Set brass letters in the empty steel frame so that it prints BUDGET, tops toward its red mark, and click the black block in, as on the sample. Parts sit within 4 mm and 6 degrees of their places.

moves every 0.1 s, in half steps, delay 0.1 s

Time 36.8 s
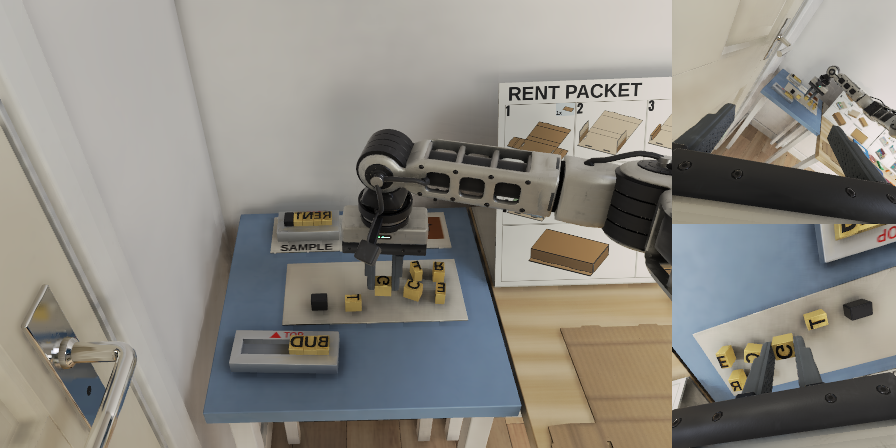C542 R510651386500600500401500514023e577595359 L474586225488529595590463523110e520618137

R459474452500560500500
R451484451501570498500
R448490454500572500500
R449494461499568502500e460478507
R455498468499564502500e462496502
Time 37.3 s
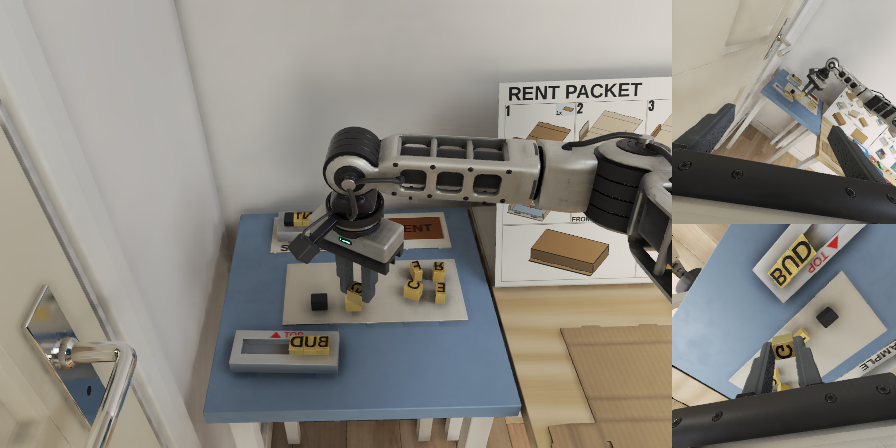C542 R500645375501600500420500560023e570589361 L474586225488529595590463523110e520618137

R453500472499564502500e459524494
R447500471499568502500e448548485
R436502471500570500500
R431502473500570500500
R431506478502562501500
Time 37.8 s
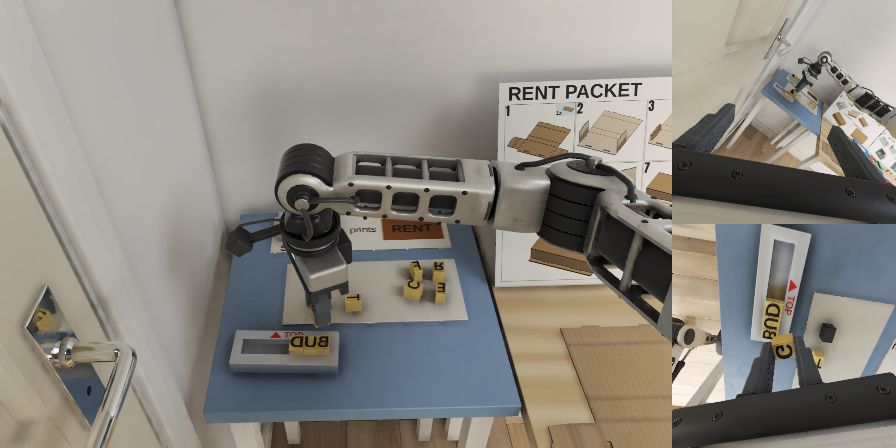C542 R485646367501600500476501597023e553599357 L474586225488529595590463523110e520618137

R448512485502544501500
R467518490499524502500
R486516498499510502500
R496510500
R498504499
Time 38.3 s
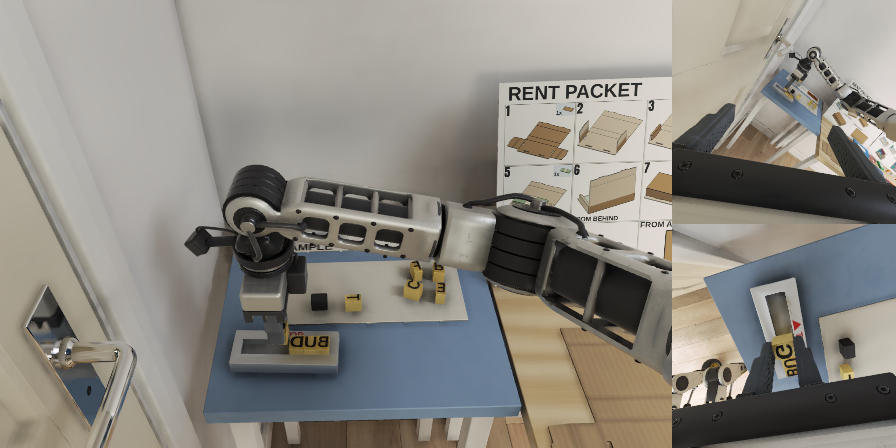C542 R475649364500600499505501600023e545604352 L474586225488529595590463523110e520618137

hold
R500500500
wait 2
R502504501
R502508501500502500500
R502510501
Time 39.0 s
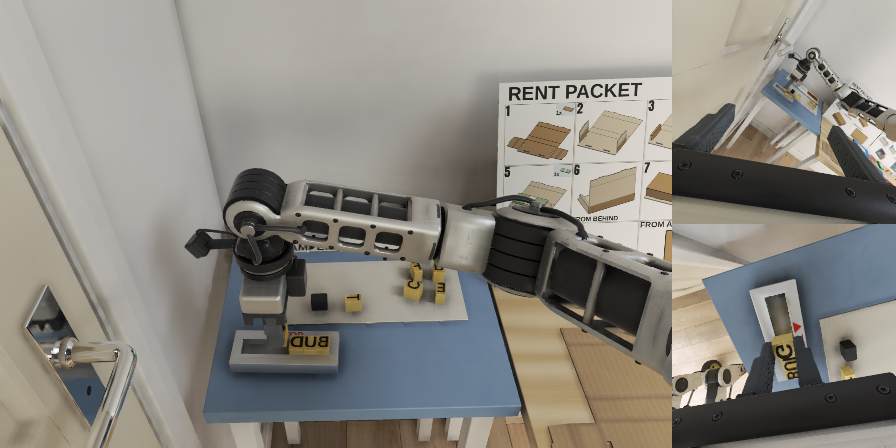C542 R475650364500600500505500600023e546604352 L474586225488529595590463523110e520618137

R500510500
R500512500
R500512500
R500512500
R500510500
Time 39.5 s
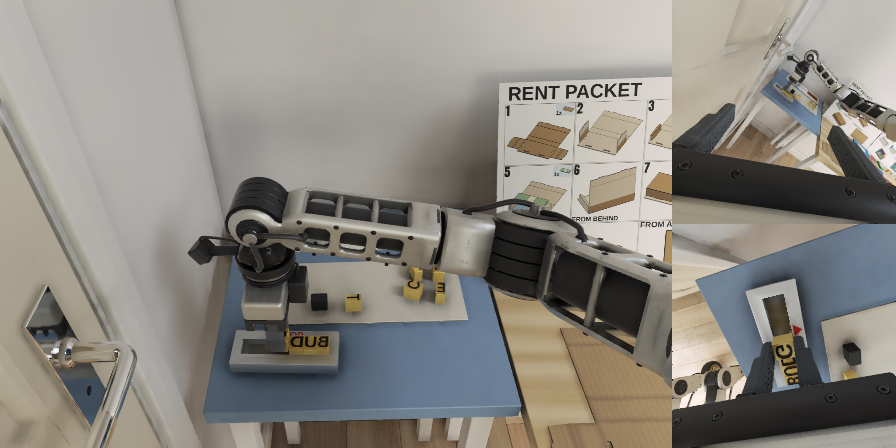C542 R475653364500600500505500600023e546605352 L474586225488529595590463523110e520618137

R500510500
R502510501
R503510499
R504508500
hold
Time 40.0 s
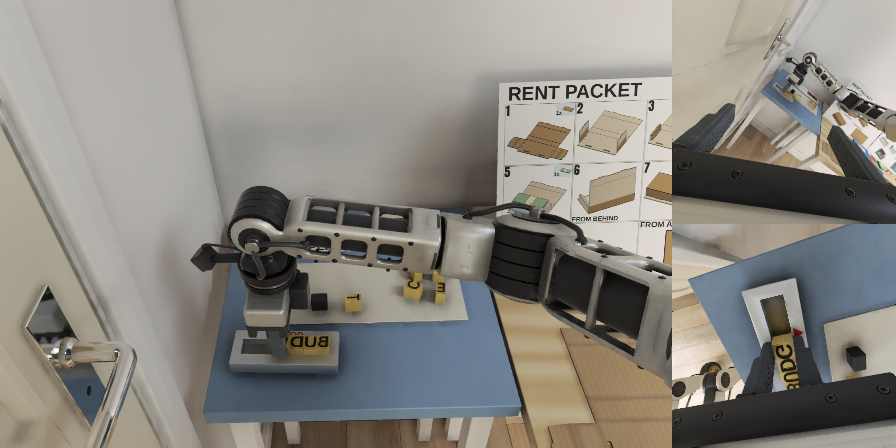C542 R475656364500600500505500600023e546606352 L474586225488529595590463523110e520618137

R502502501
R502502501501500498500
hold
hold
R502502501500500500515
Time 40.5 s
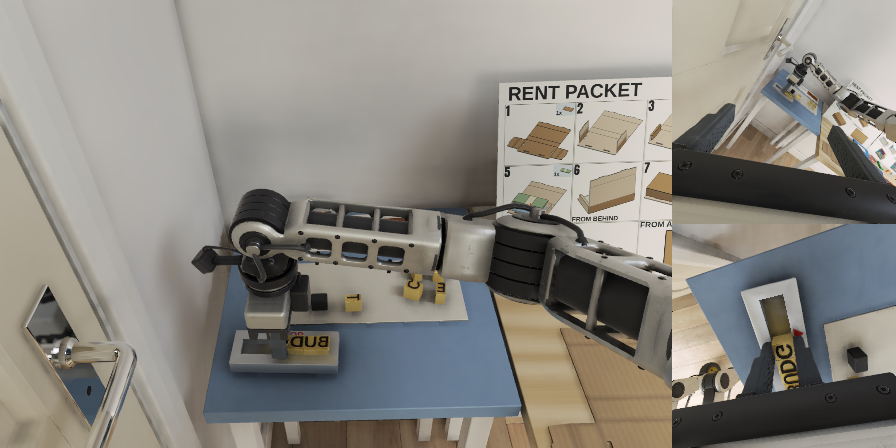C542 R475657364500600500505500600023e546606352 L474586225488529595590463523110e520618137

R502502501500500500508
hold
hold
R500496500
R500482500
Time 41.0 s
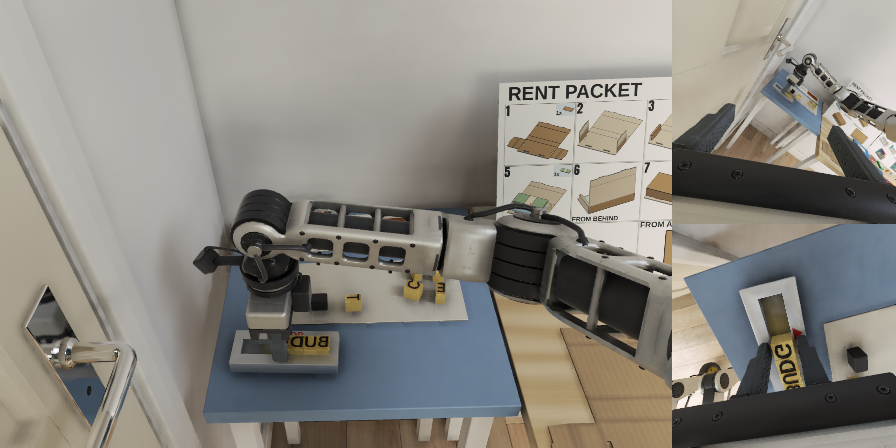C542 R475657364500600500505500600031e546606352 L474586225488529595590463523110e520618137

R502470501500506500500
R513466505499522497500
R528472512500540496500e515496506
R541480517498556495500
R548486520497568492500
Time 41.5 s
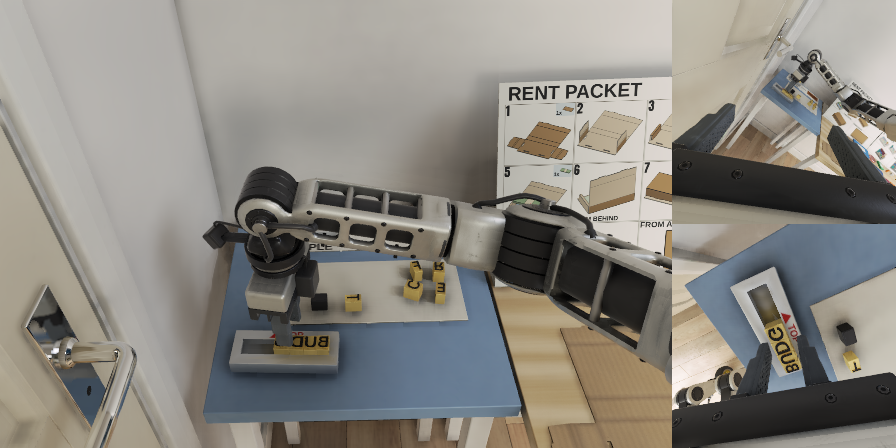C542 R481649366502600499532500595031e550604354 L474586225488529595590463523110e520618137

R547490522497572492500e534482517
R543494520496572494500e535476519
R541496517496572494500
R539498516493572495500
R539498516493572497500
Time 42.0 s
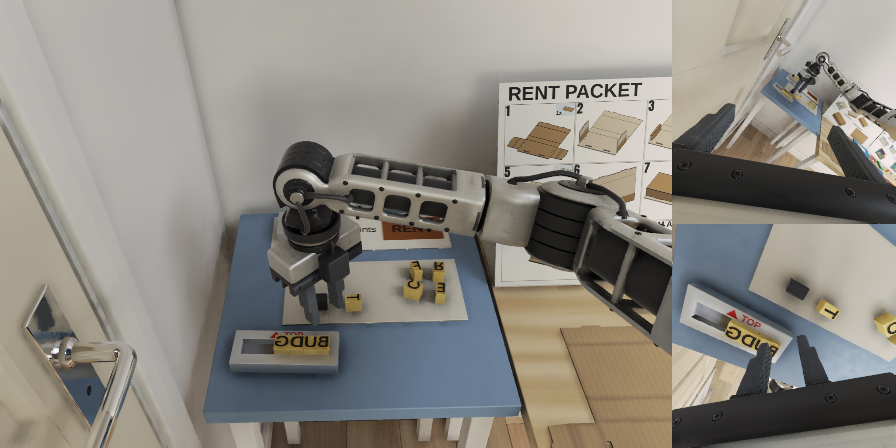C542 R491648371505600493580500560031e557600357 L474586225488529595590463523110e520619137

R538498518493572497500
R537500516493572497500e535506500
R537500516493574497500e537516494
R537500516492574499500e539524490
R537500516493572501500
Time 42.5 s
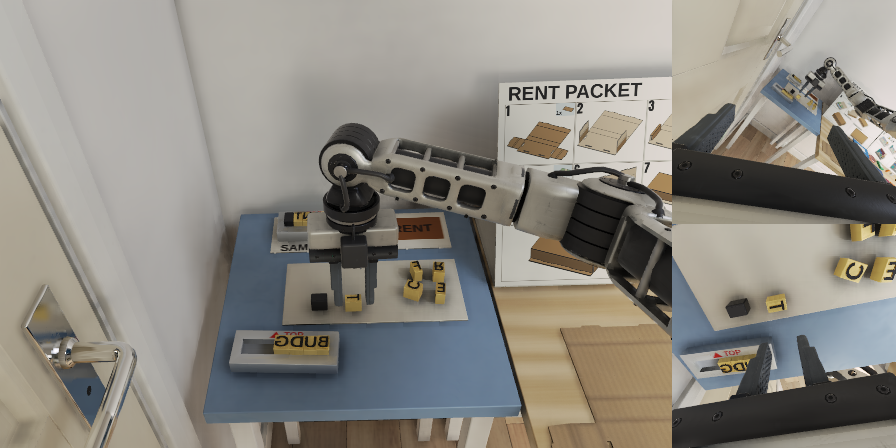C542 R502647376498599483599501490031e570601357 L474586225488529595590463523110e520618137

R537502516493572501500e545524486
R539500516493572501500e547516487
R537500516493572501500
R537502516494572504500
R539502516496572505500
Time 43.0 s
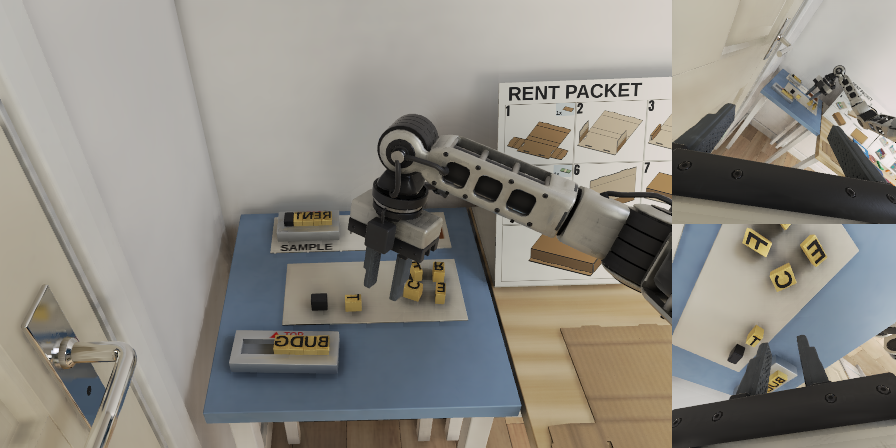C542 R512648380483597483571500430031e582609352 L474586225488529595590463523110e520618137

R541502517496572505500
R542502518496572505500
R546504519497572507500
R550508521498570506500
R549510518498564506500
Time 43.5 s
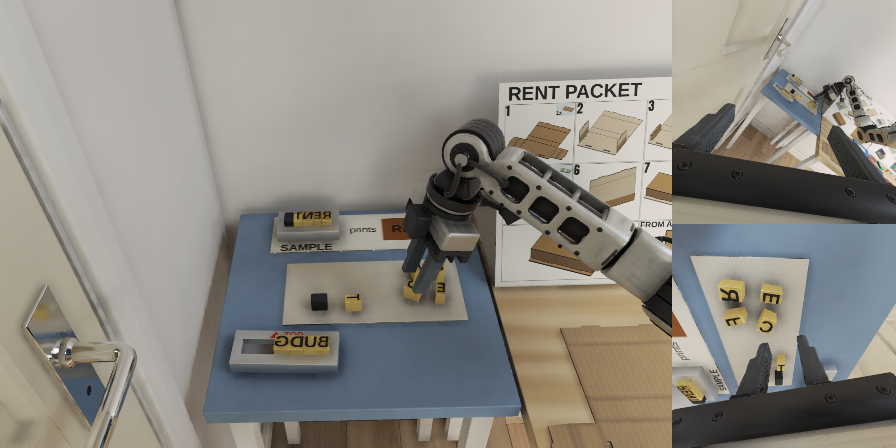C542 R524648385470595496512500401031e592619341 L474586225488529595590463523110e520618137

R539514516500550504500
R528518512501534503500
R513518505499518502500
R504514502500506500500
R500508500
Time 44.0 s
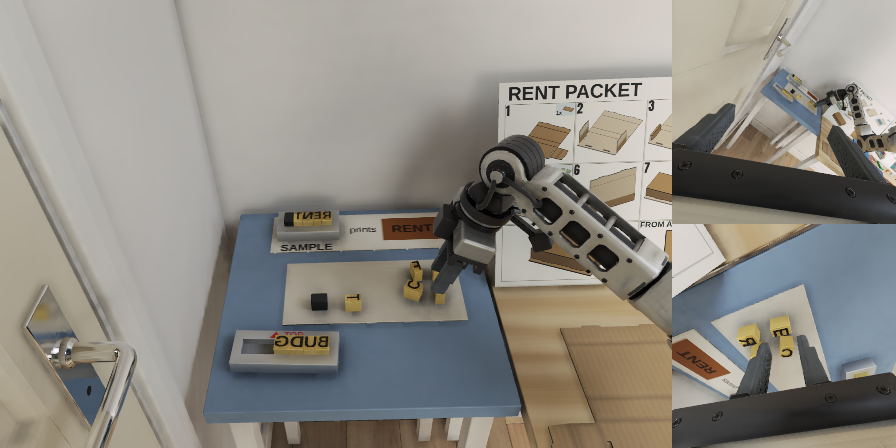C542 R531652388468595505484500401031e595623335 L474586225488529595590463523110e520618137

hold
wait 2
R500502500
R500508500
R502512501
R500512500
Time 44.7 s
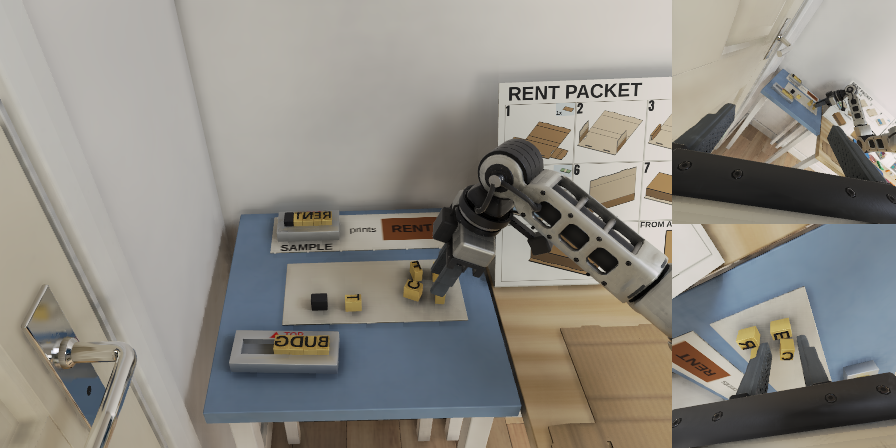C542 R531654387468595505485500401031e596624335 L474586225488529595590463523110e520618137

R500512500
R500512500
R500512500
R500510500
R500506500
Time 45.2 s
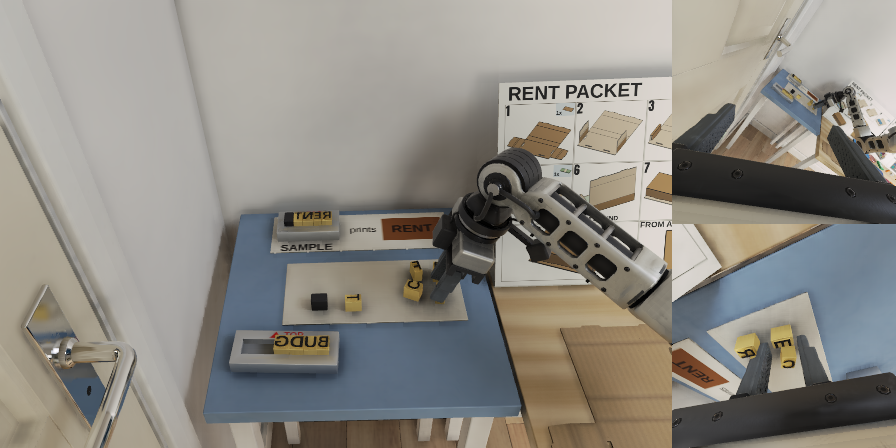C542 R531657388468595505485500401031e596624334 L474586225488529595590463523110e520618137

hold
hold
R500500500499500502487
hold
R500500500500500500500
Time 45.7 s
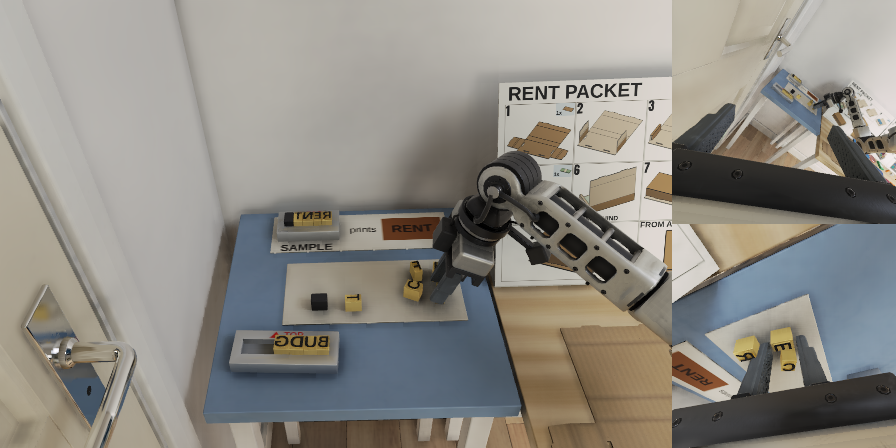C542 R531657388467594505485500401023e596625334 L474586225488529595590463523110e520618137

hold
R500498500
R500482500500500500494
R496462498
R476448490500498500500
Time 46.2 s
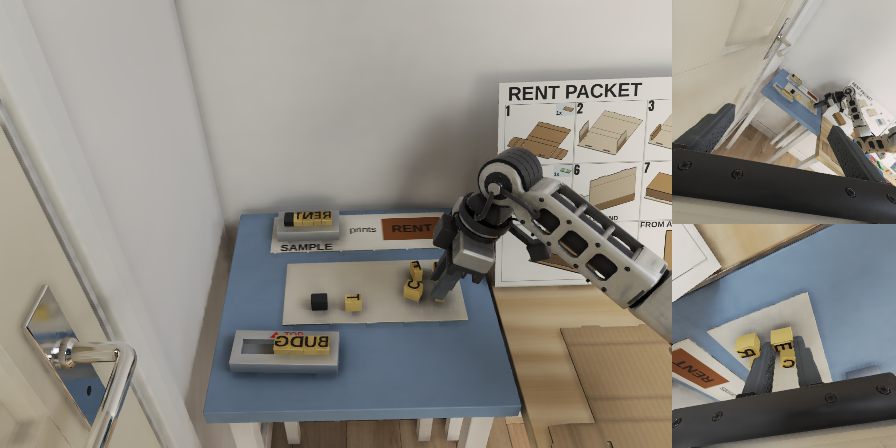C542 R531654387468595505485500401023e596624335 L474586225488529595590463523110e520618137

R449446481
R425460473500496500500
R408478466500496500500
R403490463500496500500
R401492463500494500500
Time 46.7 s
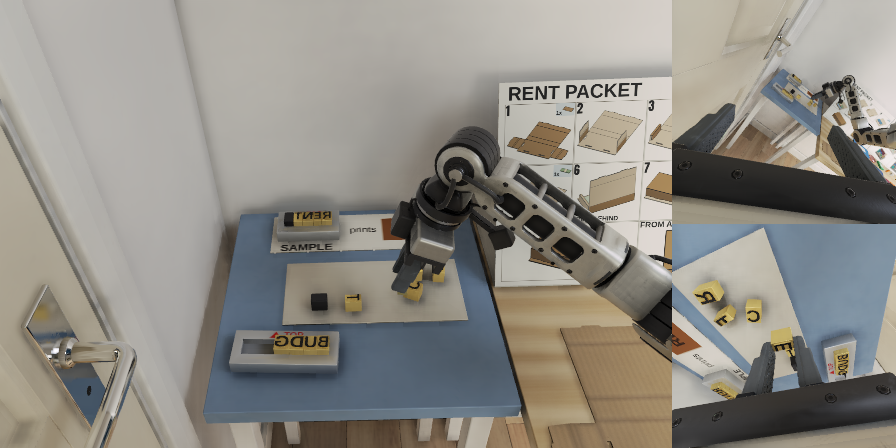C542 R513645381468595504487500401023e588621341 L474586225488529595590463523110e520618137

R401496463499494502500
R401498463499494502500
R401500463499494502500
R401500463499494502500e424490511
R403504463e421494502
